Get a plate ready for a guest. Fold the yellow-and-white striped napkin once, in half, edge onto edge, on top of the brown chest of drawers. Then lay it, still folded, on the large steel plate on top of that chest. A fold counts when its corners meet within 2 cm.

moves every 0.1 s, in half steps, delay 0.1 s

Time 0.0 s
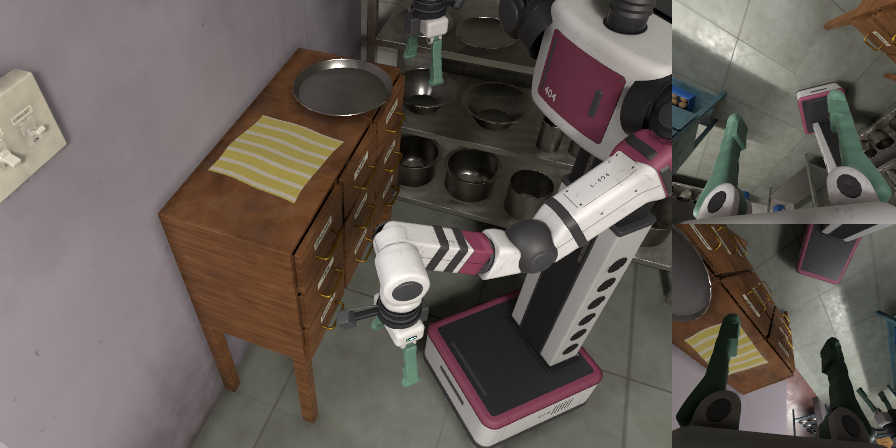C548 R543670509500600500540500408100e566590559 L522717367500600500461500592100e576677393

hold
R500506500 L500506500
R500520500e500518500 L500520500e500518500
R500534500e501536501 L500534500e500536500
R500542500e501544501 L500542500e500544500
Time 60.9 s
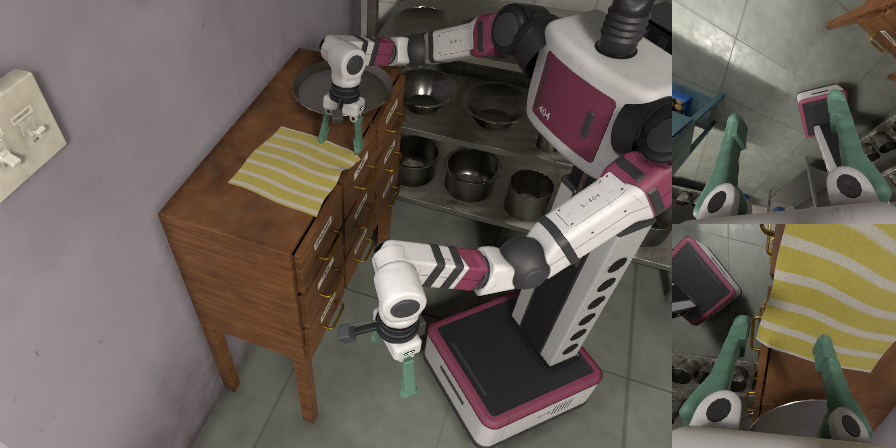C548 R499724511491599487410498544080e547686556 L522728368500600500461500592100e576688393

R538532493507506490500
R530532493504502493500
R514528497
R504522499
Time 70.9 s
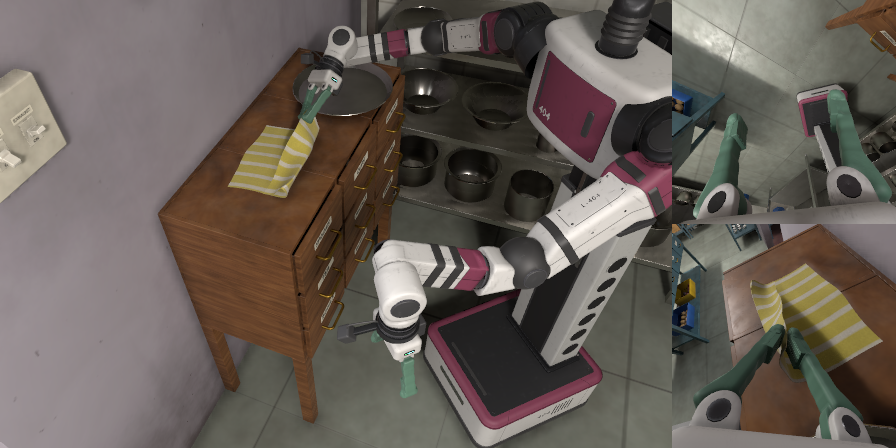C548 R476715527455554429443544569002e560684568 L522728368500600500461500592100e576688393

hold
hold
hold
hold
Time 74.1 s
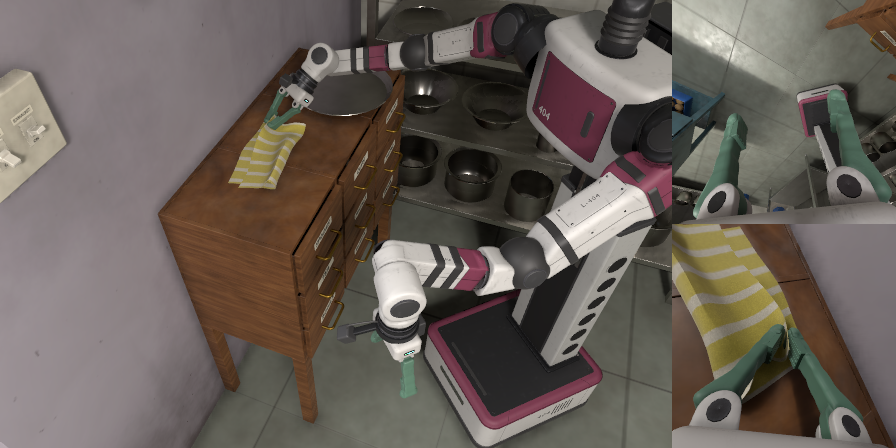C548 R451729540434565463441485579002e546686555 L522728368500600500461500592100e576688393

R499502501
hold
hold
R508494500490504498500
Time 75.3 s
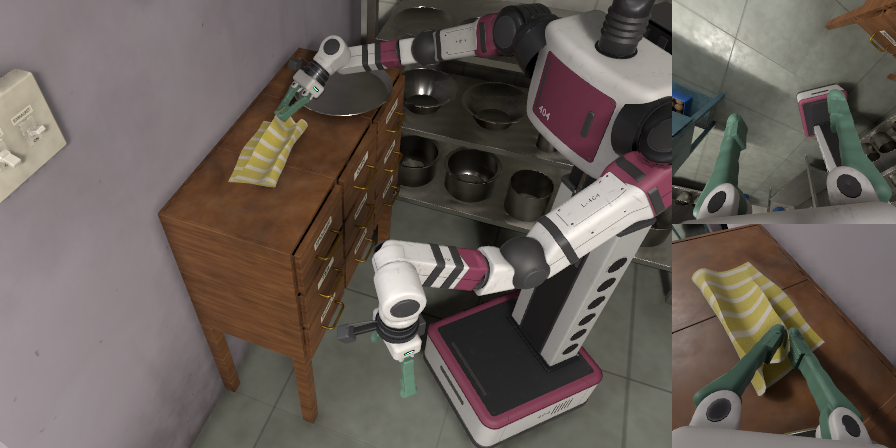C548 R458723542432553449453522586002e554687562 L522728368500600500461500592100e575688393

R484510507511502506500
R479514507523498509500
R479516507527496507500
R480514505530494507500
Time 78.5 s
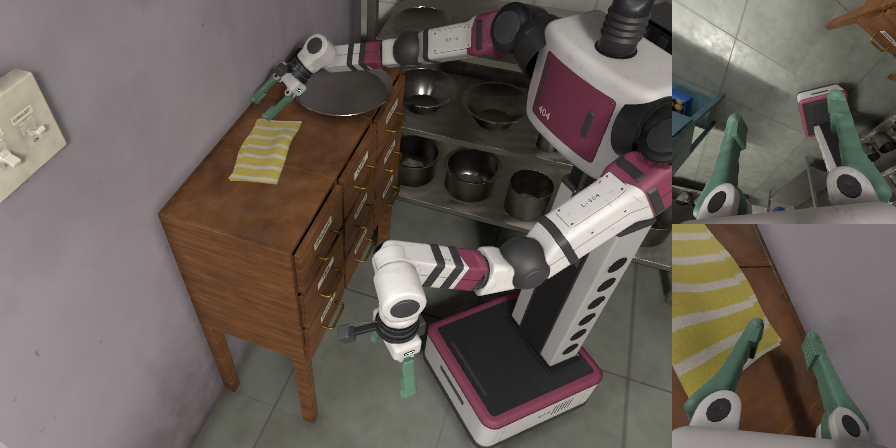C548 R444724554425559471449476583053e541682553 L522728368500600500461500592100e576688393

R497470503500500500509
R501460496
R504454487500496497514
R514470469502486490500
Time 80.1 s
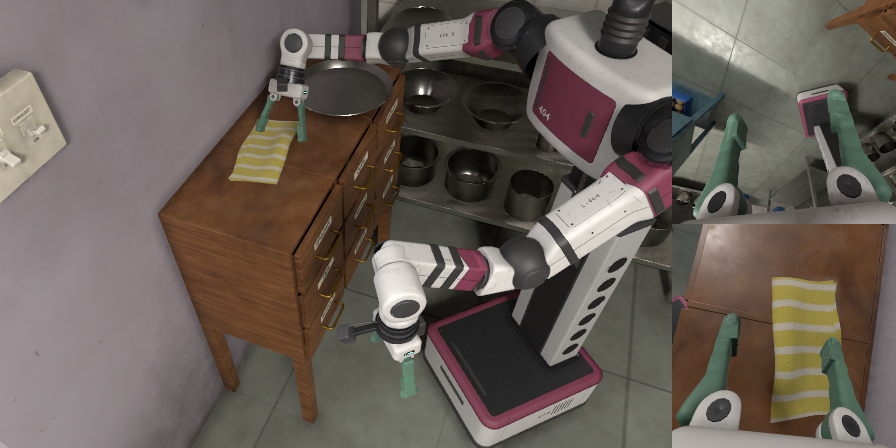C548 R462720516481582446407503538100e532676544 L522728367500600500461500592100e576688393

R503500497
hold
hold
R503510500500498500500
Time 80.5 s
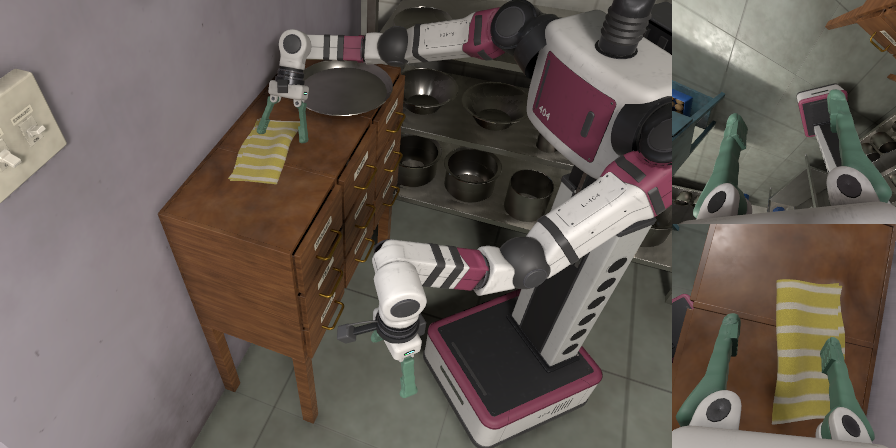C548 R462720515482582446407503537100e532676544 L522728368500600500461500592100e575688393

R507522501500496500500
R511536503500492500500
R513542504500490500500
R510534504
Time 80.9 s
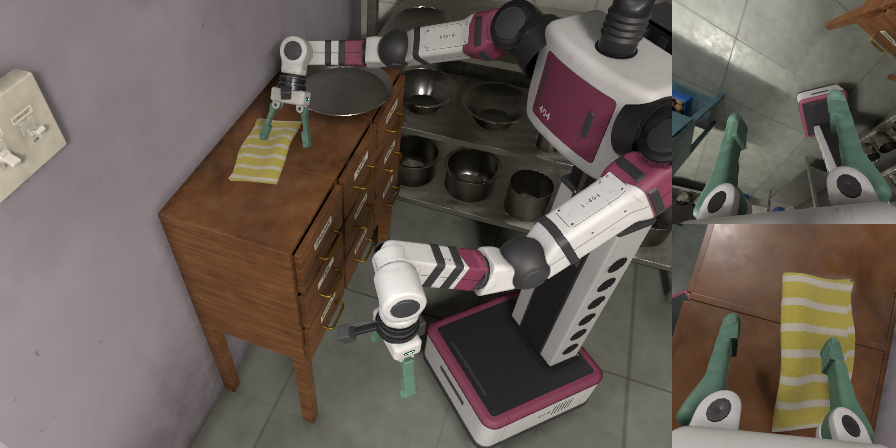C548 R464727516485582445405504532100e532678543 L522728368500600500461500592100e576688393

R506522503500498500500
R503518500500498500500
R501514499
R500512500
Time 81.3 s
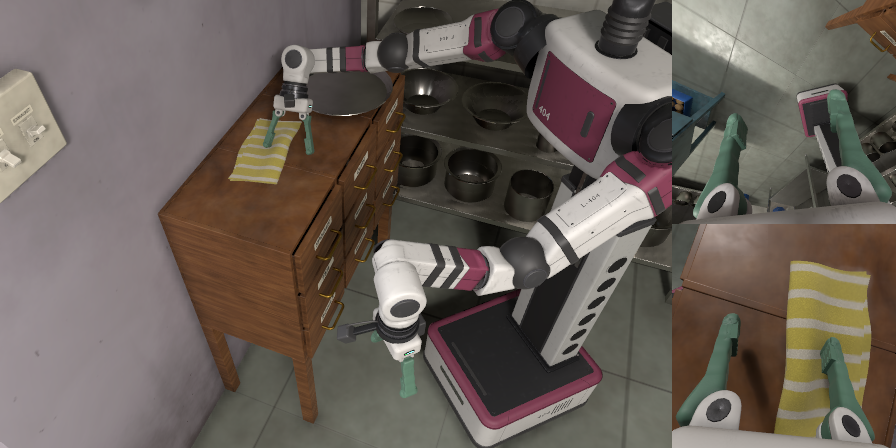C548 R465731516485582444405504530100e532678541 L522728368500600500461500592100e576688393

R500512500
hold
hold
hold
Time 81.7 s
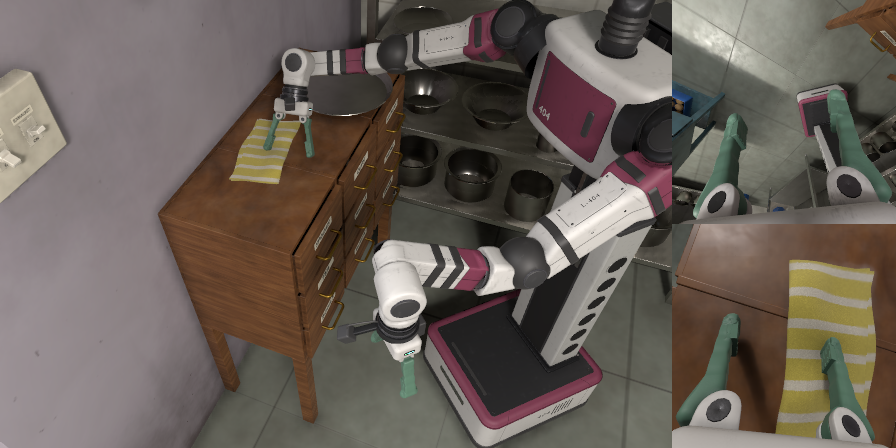C548 R465733516485582445405503530100e531679541 L522728368500600500461500592100e576688393

hold
hold
hold
R500502500
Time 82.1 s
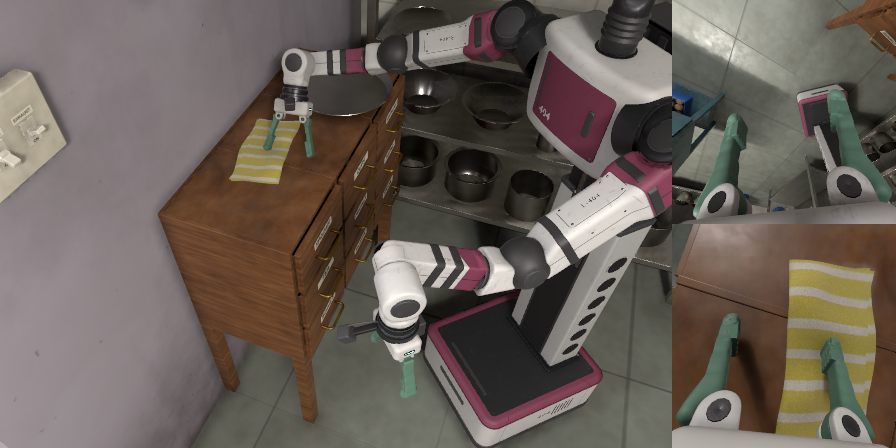C548 R465733516485582445405503530100e531679541 L522728368500600500461500592100e576688393

hold
R500504500
hold
hold
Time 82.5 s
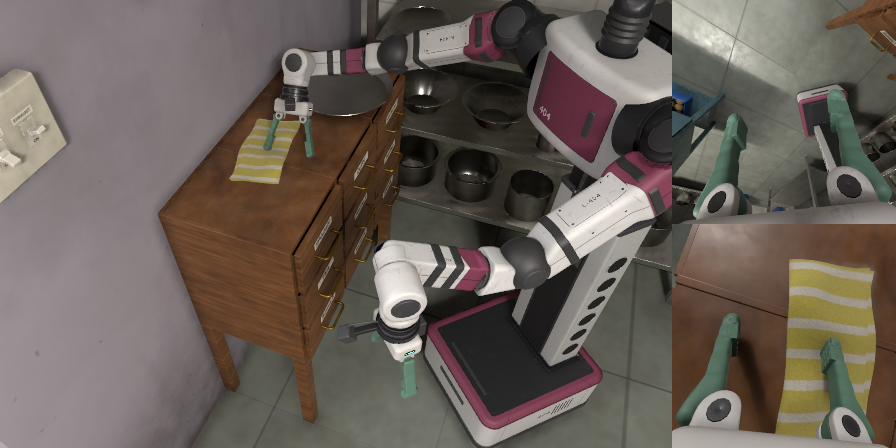C548 R465733516485582445405503530100e531678540 L522728367500600500461500592100e576688393

R500504500
hold
hold
R511504494499502499500
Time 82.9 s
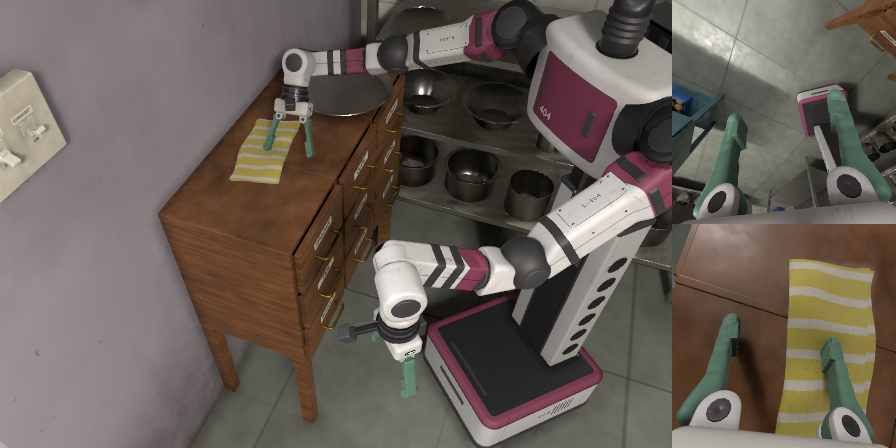C548 R465733516485582445405503530100e531679541 L522728368500600500461500592100e576688393

R526504489500504497500
R538504485500504497500
R550504479499506499500
R553504476499506499500
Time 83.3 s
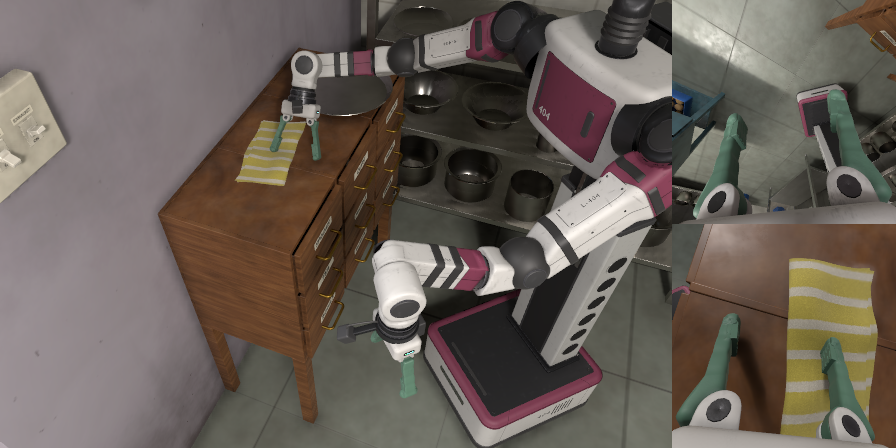C548 R472733513482582446406502534100e541686549 L522728368500600500461500592100e575688393

R553504476499506496500
R551504475499506496500
R551504475497504497500
R551504478497504497500
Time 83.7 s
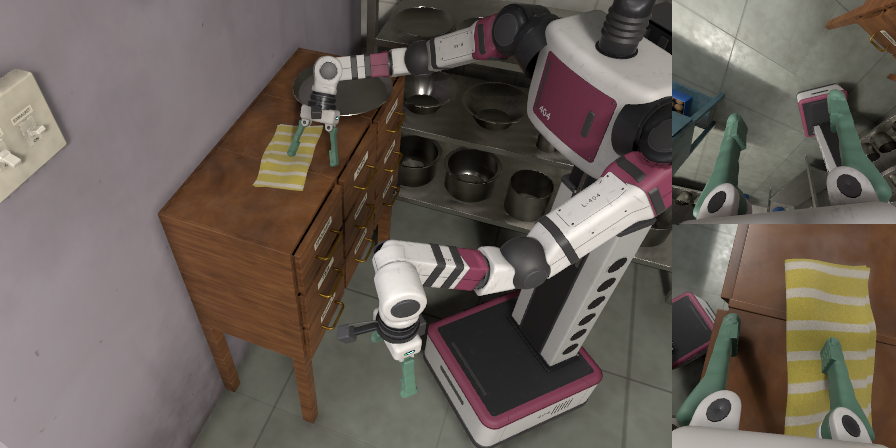C548 R483733508479582447408502538100e551691555 L522728368500600500461500592100e575688393

R551504478499506499500
R551506478500504500500
R553506476500502500500
R553506476501504501500
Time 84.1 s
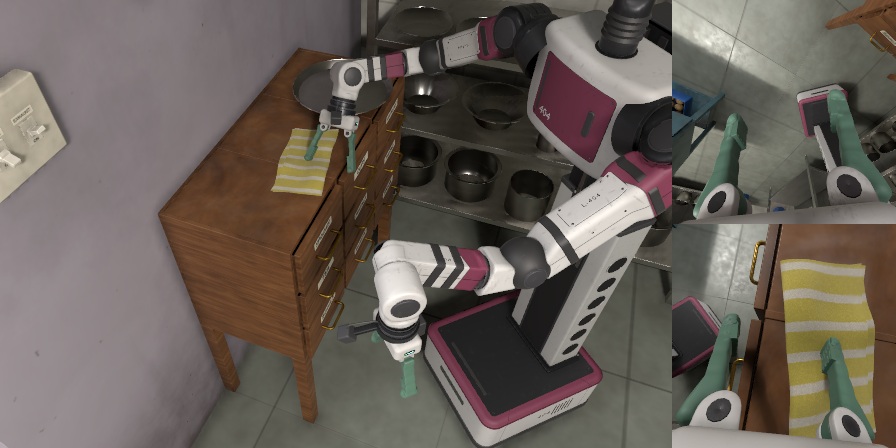C548 R494733503476582448409500542100e559693560 L522728368500600500461500592100e575688393

R551506478501504501500
R551506478500502503500
R550506479500502503500
R543506483500502500500
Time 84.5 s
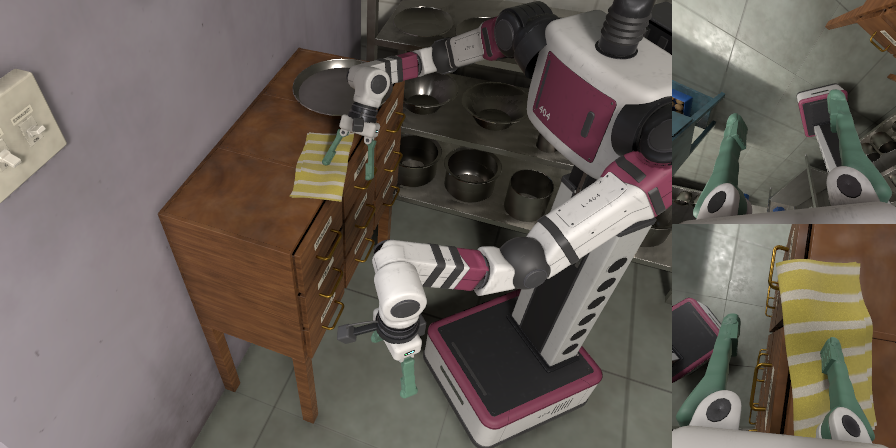C548 R504734499471582450410495544100e566694564 L522728368500600500461500592100e575688393

R533504485501502499500
R518504490
hold
hold
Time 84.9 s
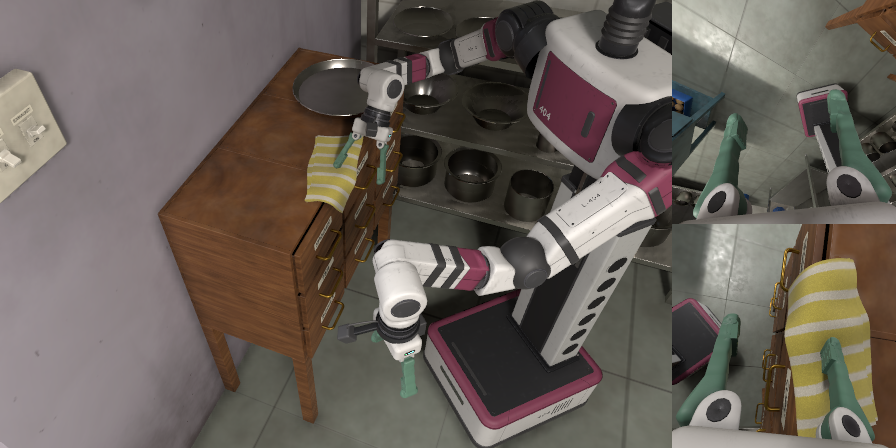C548 R509734497470582451411494545100e568695564 L522728368500600500461500592100e575688393

hold
hold
hold
hold
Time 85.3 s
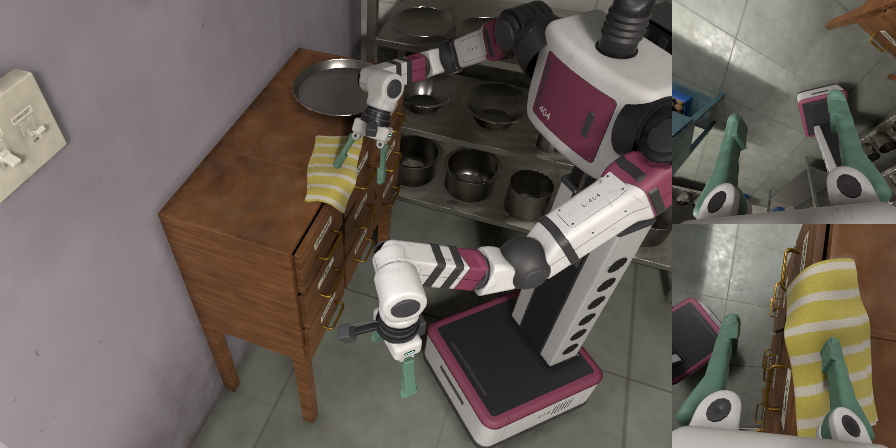C548 R509734497470582451411494545100e568695564 L522728368500600500461500592100e576688393

R501508501501500504497
R501512501507498513492
R503514503511496520500
R500516503512494524487
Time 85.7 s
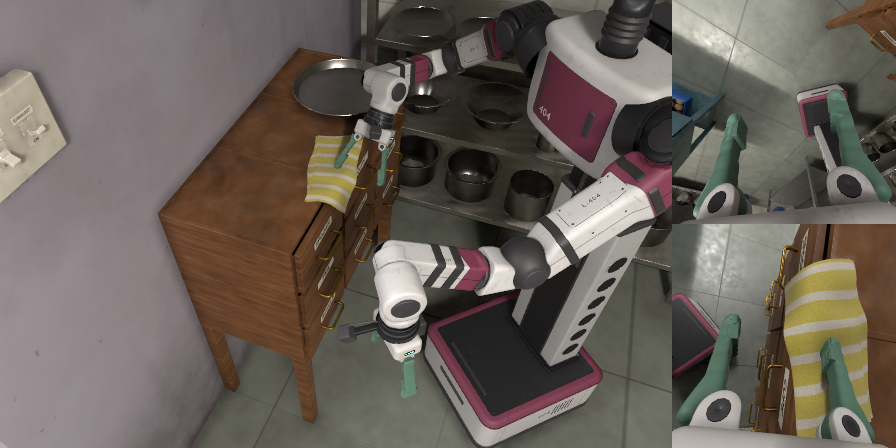C548 R509735497462581455411482543093e571696564 L522728368500600500461500592100e576688393

R497518506512494527500
R496518507514496528494
R493516507515496530500
R491516508514494531496
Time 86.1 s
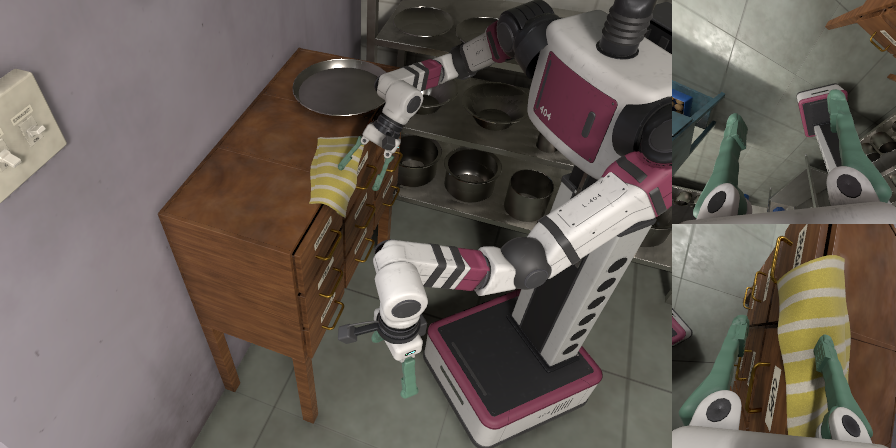C548 R508738498445574462417457536081e578700564 L522728367500600500461500592100e576688393

R491514508512494530500
R491512508512496527500
R490510507510496524500
R491508506508496520500
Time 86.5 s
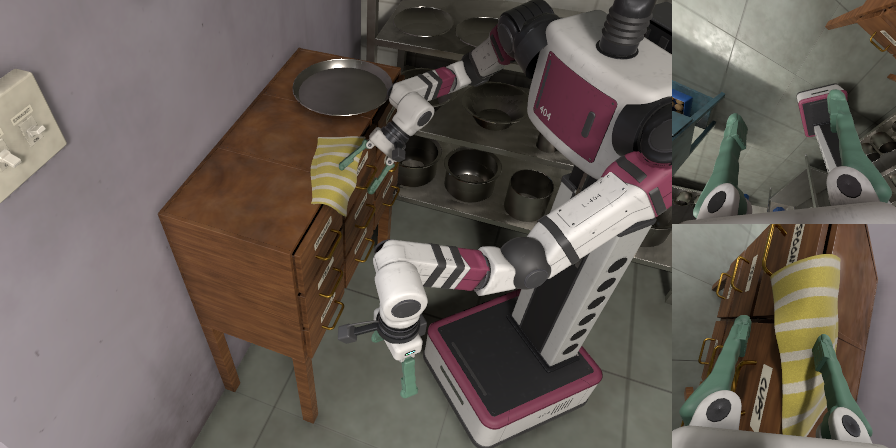C548 R506740499431564465428437528078e586703562 L522728367500600500461500592100e576688393

R493498504506498511500
R490490507501500504495 L500500500
R480490511500500503500
R472496514500500500484
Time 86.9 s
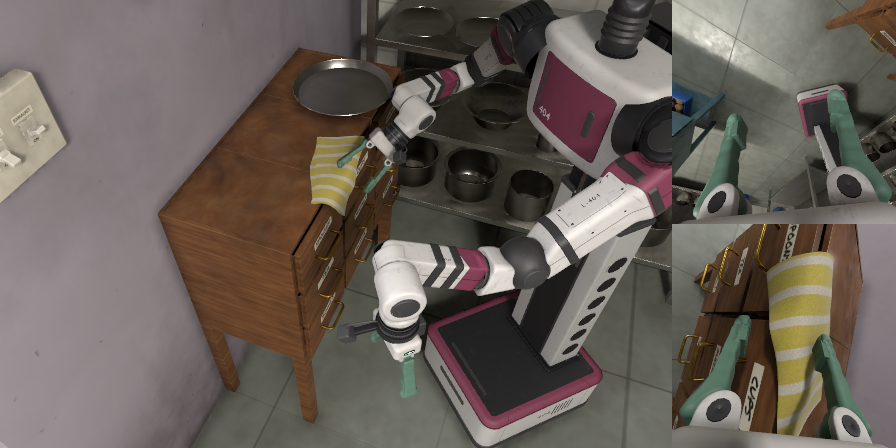C548 R504739501428560466431432526078e586703563 L522728368500600500461500592100e576688393

R474496514500500500500
R482496510500500500472
R496494504
R506490500500500500460
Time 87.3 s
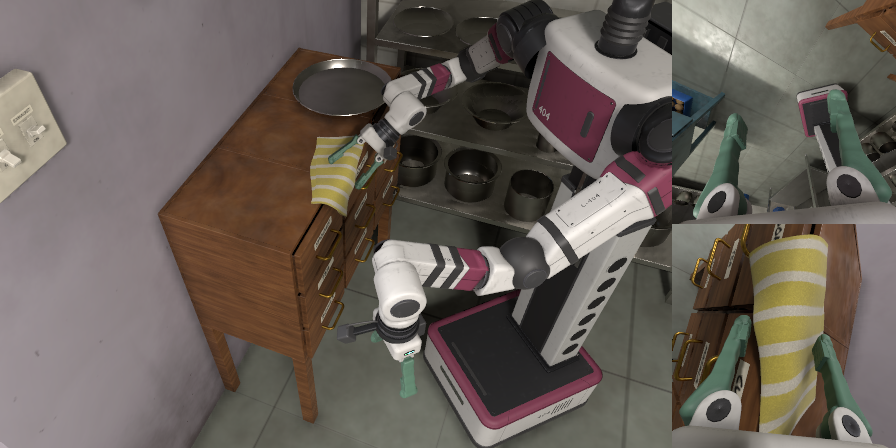C548 R500738503428560466431432526077e582700564 L522728368500600500461500592100e576688393

R509488497
R510490496500500500460
R510490496500500500464
R509492497500500500461
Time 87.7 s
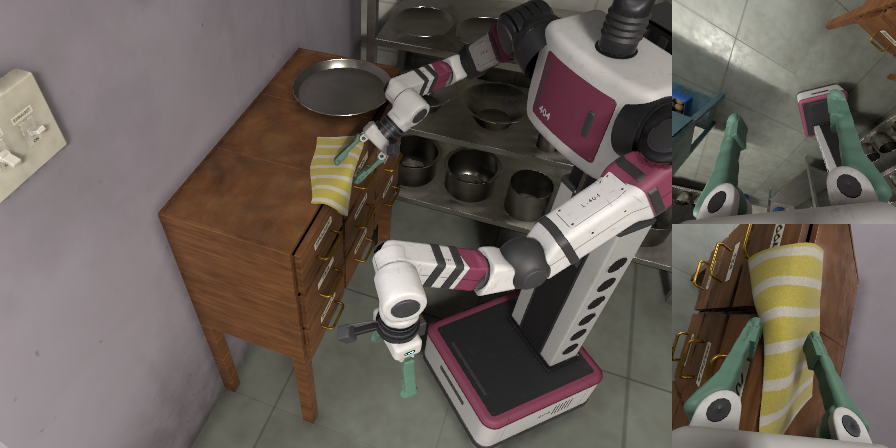C548 R502736502428560466431432526044e582699565 L522728368500600500461500592100e576688393

R509490497
R507490496500500500465
R507490496
R507490496
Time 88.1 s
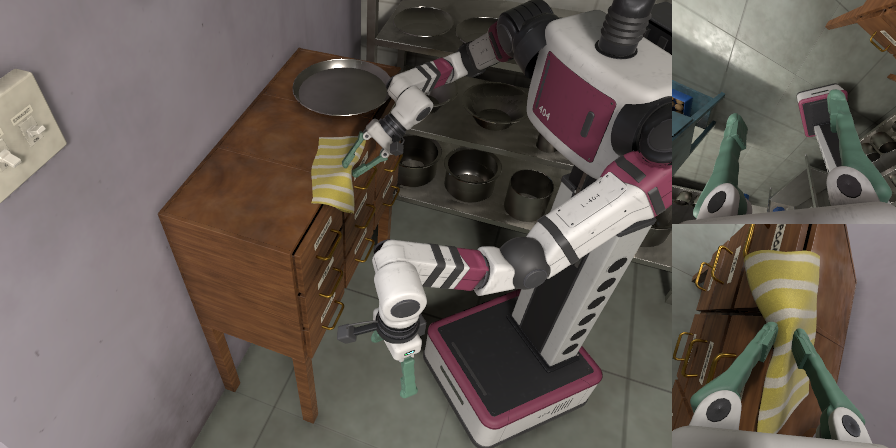C548 R503733502428560466431432526009e582698566 L522728368500600500461500592100e576688393

R504492496
R503494497
R500494497
R499492499
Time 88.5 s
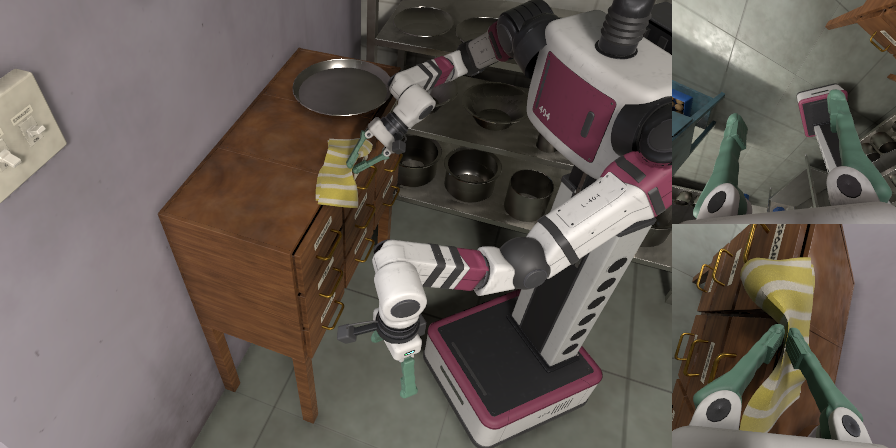C548 R504732501428560466431432525002e582698567 L522728368500600500461500592100e576688393

R497490500
R499488501
R499488501
R499490501
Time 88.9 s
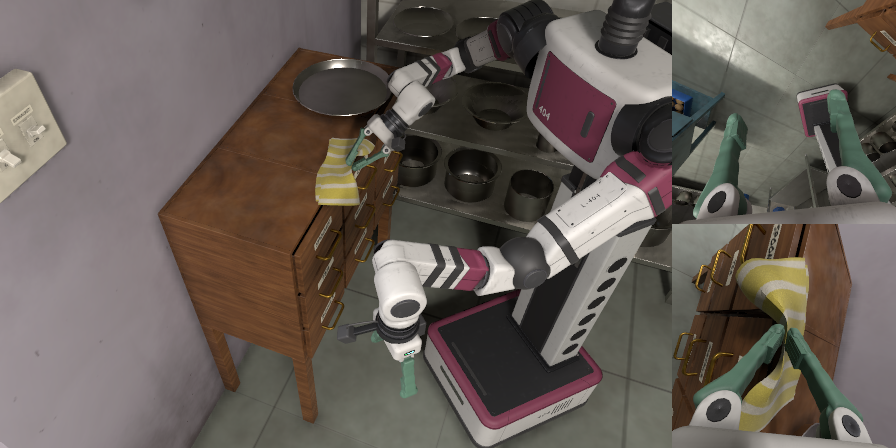C548 R504729501428560466431432525002e580696568 L522728368500600500461500592100e576688393

R500494500
hold
hold
hold
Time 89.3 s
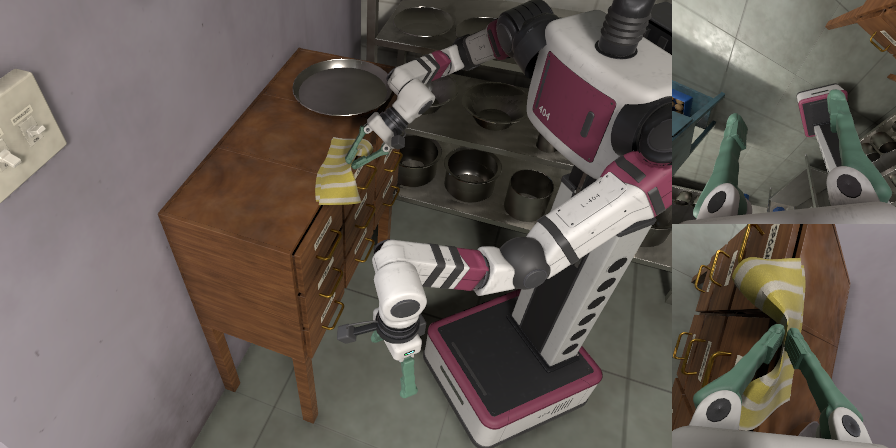C548 R503729501428560466431432525002e579695568 L522728368500600500461500592100e576688393

hold
hold
hold
hold
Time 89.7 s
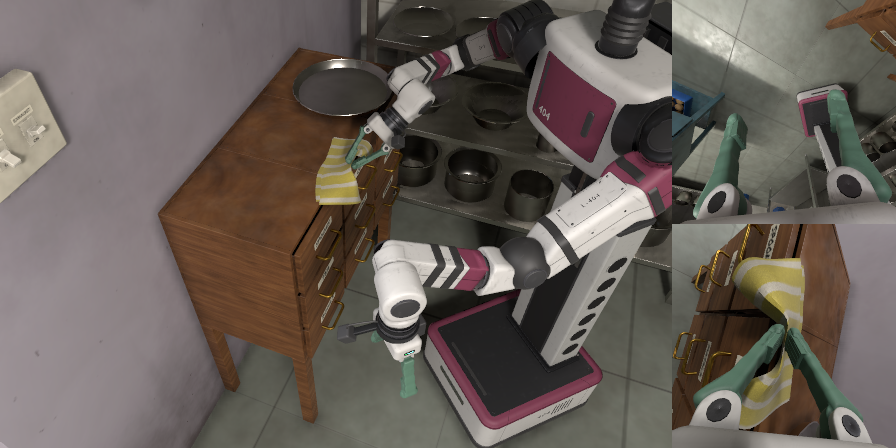C548 R503729501428560466431432525002e579695568 L522728368500600500461500592100e576688393

hold
hold
hold
hold
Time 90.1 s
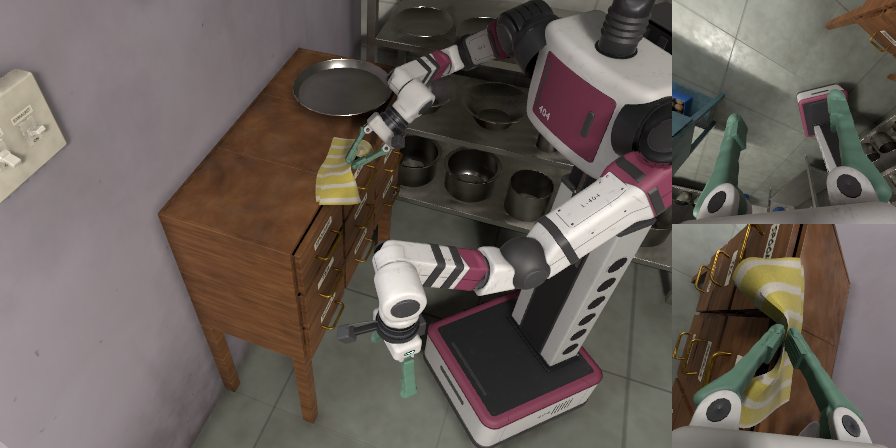C548 R503729501428560466431432526002e579695568 L522728368500600500461500592100e576688393

hold
hold
hold
hold
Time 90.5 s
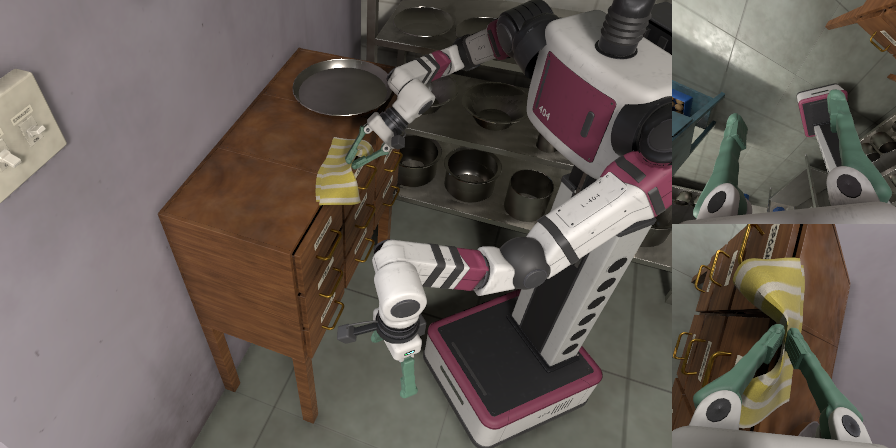C548 R503729501428560466431432526002e579695568 L522728368500600500461500592100e576688393

hold
hold
hold
hold
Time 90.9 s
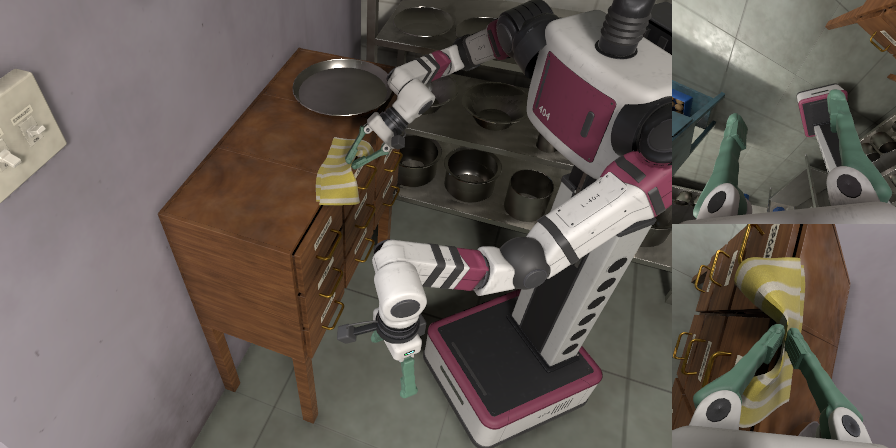C548 R504729501428560466431432526002e579695568 L522728368500600500461500592100e576688393

hold
hold
hold
hold
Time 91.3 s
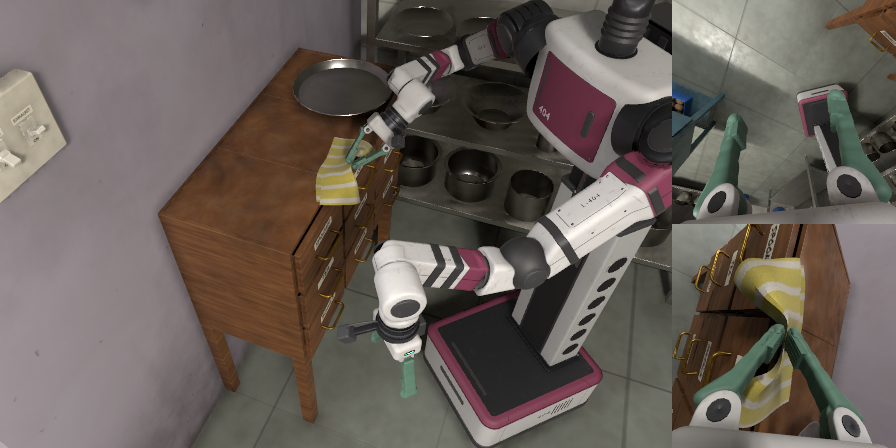C548 R503729501428560466431432525002e579695568 L522728368500600500461500592100e576688393

hold
hold
hold
hold
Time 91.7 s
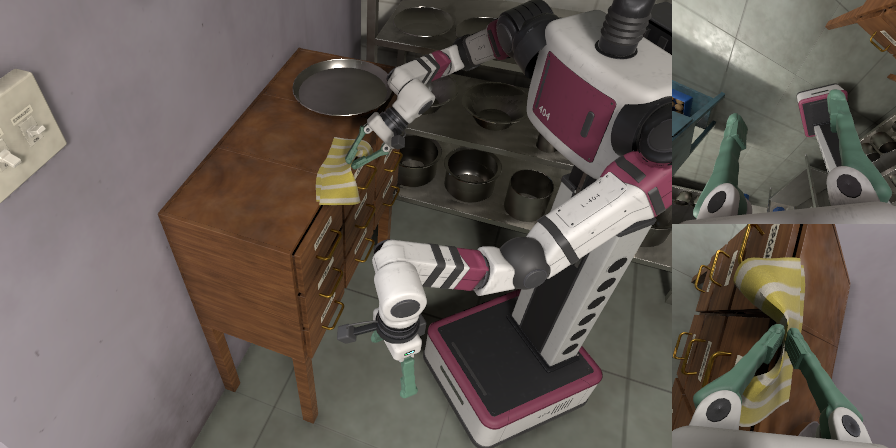C548 R503729501428560466431432526002e579695568 L522728368500600500461500592100e576688393

hold
hold
hold
hold
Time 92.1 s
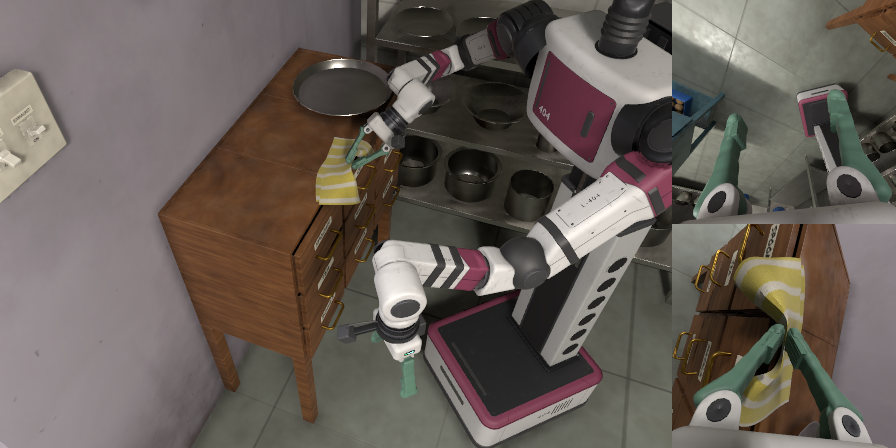C548 R503729501428560466431432525002e579695568 L522728368500600500461500592100e576688393

hold
hold
R496492501499502496500
R494484503499504490500
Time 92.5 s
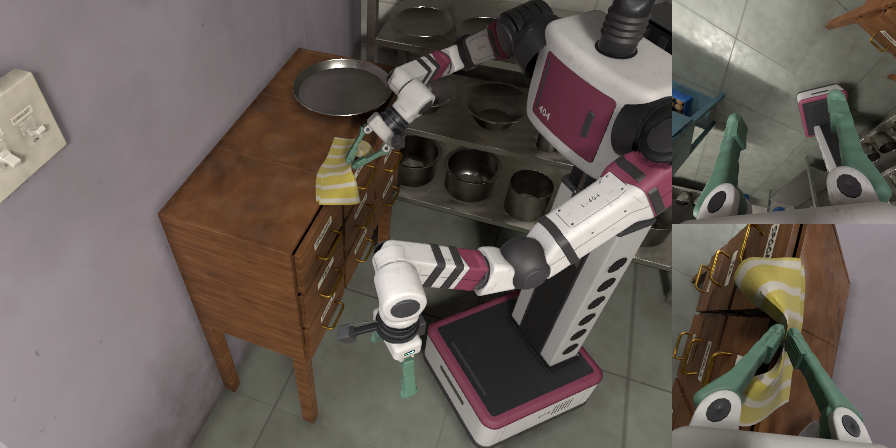C548 R503728501429561466430433526002e578694569 L522728368500600500461500592100e576688393

R494478503499504487500
R491474503497506483500
R490472504496506482500
R489472506497504483500
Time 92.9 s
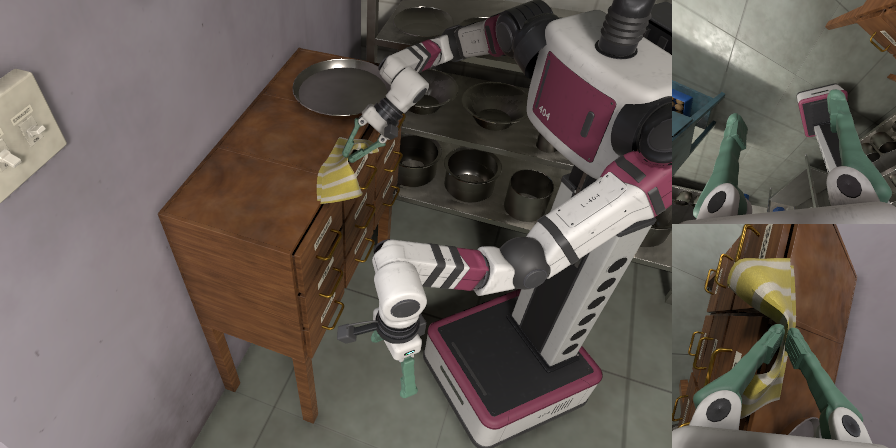C548 R502723502435569468424443530002e570687571 L522728368500600500461500592100e576688393

R486472506499502482500
R486472506497502480500
R489476506499504484500
R490482504499502490500
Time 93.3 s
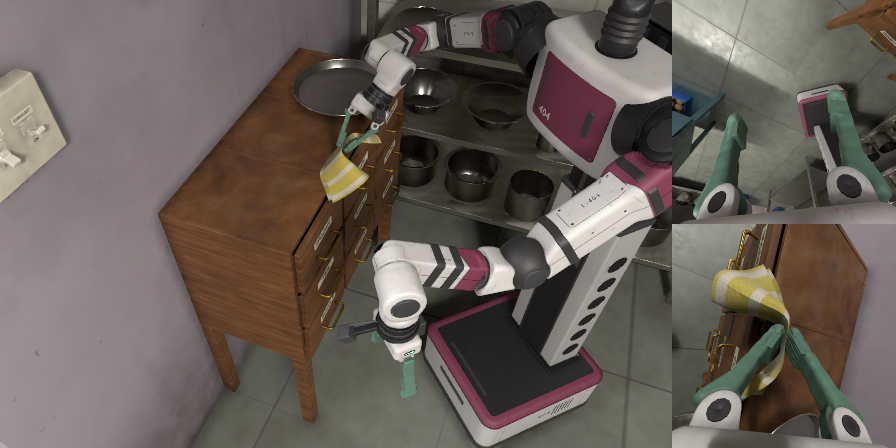C548 R499717504444577468417454533002e562680571 L522728368500600500461500592100e576688393

R496490501497500494500
hold
hold
hold
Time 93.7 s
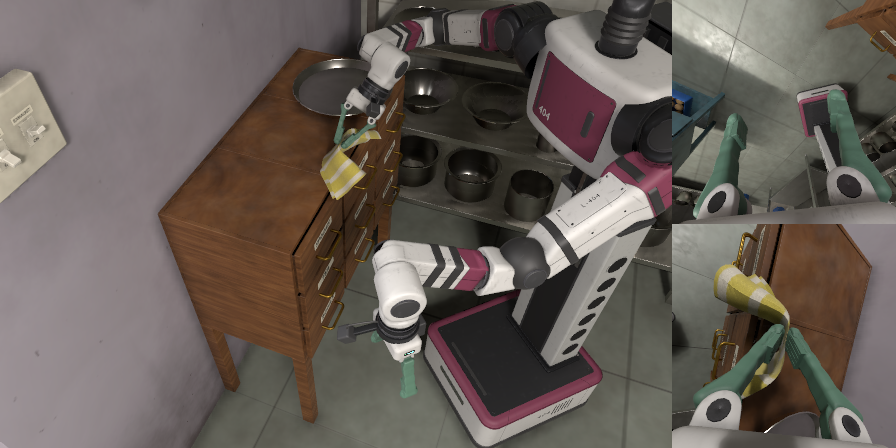C548 R498716504446578467416456533002e561679571 L522728368500600500461500592100e576688393

hold
hold
hold
R500500500
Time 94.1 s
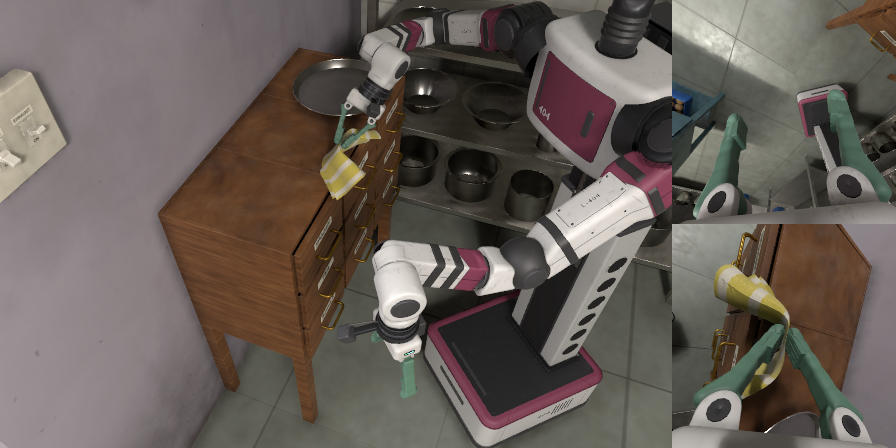C548 R498716504446578467416456533002e561679571 L522728368500600500461500592100e576688393

R496498501499504499500
R484496504494508497500
R476496507487512496500
R469496508484518496500
